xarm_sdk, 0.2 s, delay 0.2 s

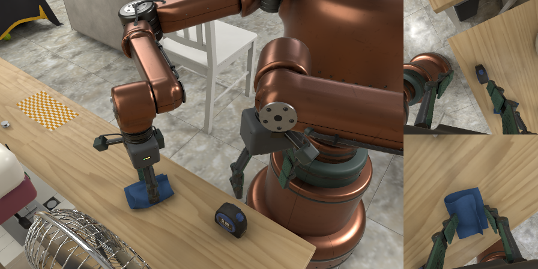R 642 -254 773, -1 -1 -100, -46 -89 1, 66. L 574 12 916, 1 0 -100, 78 -62 1, 85. Camera 971 173 1466, -56 -43 -71, -61 80 -1
right.set_servo_cartesian([642.5, -253.8, 773.1, 179.4, 0.1, -27.6])
right.set_gripper_position(407)
left.set_servo_cartesian([573.8, 12.5, 916.1, 179.7, -0.2, 51.5])
left.set_gripper_position(523)

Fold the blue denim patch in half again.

right.set_servo_cartesian([642.0, -255.5, 794.1, 178.9, 0.2, -27.6])
right.set_gripper_position(405)
left.set_servo_cartesian([574.0, 12.0, 916.0, 179.7, -0.2, 51.5])
